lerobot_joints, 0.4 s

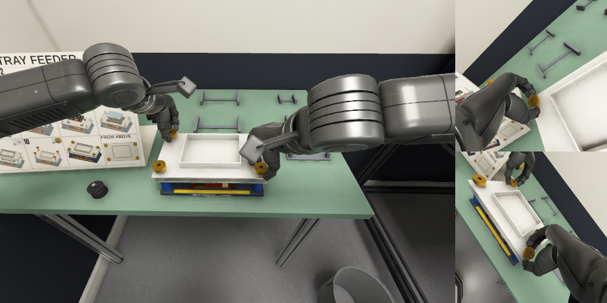R joints 134 39 -107 128 78 -62 69, 440 -67 103, 0 -1 -100, 91 42 -1, 33, tips 15 23 124, 24 71 126, 6 71 125, -10 41 62, -21 39 57. L joints 113 45 -90 109 68 -80 67, 557 159 102, 0 -1 -100, -100 0 0, 31, tips 16 -24 124, 24 -70 126, 7 -71 125, -10 -41 58, -22 -41 52. Torso joints 164. Base. Head 1 35. Camera 178 2 423, 69 1 -72, 1 -100 0
{"right_j1.pos": 133.8, "right_j2.pos": 39.4, "right_j3.pos": -107.4, "right_j4.pos": 127.7, "right_j5.pos": 77.6, "right_j6.pos": -62.1, "right_j7.pos": 69.5, "right_grip.pos": 34, "right_thumb_x.pos": 14.7, "right_thumb_y.pos": 22.9, "right_thumb_z.pos": 124.2, "right_index_x.pos": 24.2, "right_index_y.pos": 70.6, "right_index_z.pos": 125.8, "right_middle_x.pos": 5.9, "right_middle_y.pos": 70.5, "right_middle_z.pos": 125.4, "right_ring_x.pos": -10.0, "right_ring_y.pos": 40.7, "right_ring_z.pos": 61.8, "right_little_x.pos": -21.4, "right_little_y.pos": 39.4, "right_little_z.pos": 56.7, "left_j1.pos": 113.4, "left_j2.pos": 44.5, "left_j3.pos": -89.8, "left_j4.pos": 109.0, "left_j5.pos": 67.6, "left_j6.pos": -79.7, "left_j7.pos": 66.8, "left_grip.pos": 32, "left_thumb_x.pos": 15.6, "left_thumb_y.pos": -24.4, "left_thumb_z.pos": 124.3, "left_index_x.pos": 24.1, "left_index_y.pos": -70.4, "left_index_z.pos": 125.9, "left_middle_x.pos": 6.7, "left_middle_y.pos": -70.6, "left_middle_z.pos": 125.3, "left_ring_x.pos": -9.9, "left_ring_y.pos": -40.8, "left_ring_z.pos": 58.4, "left_little_x.pos": -21.9, "left_little_y.pos": -40.8, "left_little_z.pos": 52.1, "t1.pos": 164.0, "forward.pos": 0.0, "left.pos": 0.0, "turn_left.pos": 0.0, "pan.pos": 0.7, "tilt.pos": 34.9}

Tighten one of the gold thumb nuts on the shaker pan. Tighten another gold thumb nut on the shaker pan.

{"right_j1.pos": 124.2, "right_j2.pos": 46.4, "right_j3.pos": -100.5, "right_j4.pos": 118.2, "right_j5.pos": 102.6, "right_j6.pos": -51.7, "right_j7.pos": 7.6, "right_grip.pos": 29, "right_thumb_x.pos": 14.7, "right_thumb_y.pos": 26.9, "right_thumb_z.pos": 124.2, "right_index_x.pos": 23.2, "right_index_y.pos": 65.3, "right_index_z.pos": 125.8, "right_middle_x.pos": 5.9, "right_middle_y.pos": 66.5, "right_middle_z.pos": 125.4, "right_ring_x.pos": -10.0, "right_ring_y.pos": 40.6, "right_ring_z.pos": 66.0, "right_little_x.pos": -21.4, "right_little_y.pos": 39.5, "right_little_z.pos": 58.7, "left_j1.pos": 117.9, "left_j2.pos": 31.6, "left_j3.pos": -95.9, "left_j4.pos": 102.1, "left_j5.pos": 69.0, "left_j6.pos": -101.9, "left_j7.pos": 106.2, "left_grip.pos": 28, "left_thumb_x.pos": 15.0, "left_thumb_y.pos": -28.6, "left_thumb_z.pos": 124.5, "left_index_x.pos": 24.2, "left_index_y.pos": -64.6, "left_index_z.pos": 125.9, "left_middle_x.pos": 6.7, "left_middle_y.pos": -66.6, "left_middle_z.pos": 125.3, "left_ring_x.pos": -9.9, "left_ring_y.pos": -39.9, "left_ring_z.pos": 66.1, "left_little_x.pos": -20.8, "left_little_y.pos": -38.7, "left_little_z.pos": 59.3, "t1.pos": 163.3, "forward.pos": -0.1, "left.pos": 0.0, "turn_left.pos": 0.0, "pan.pos": 0.7, "tilt.pos": 34.9}
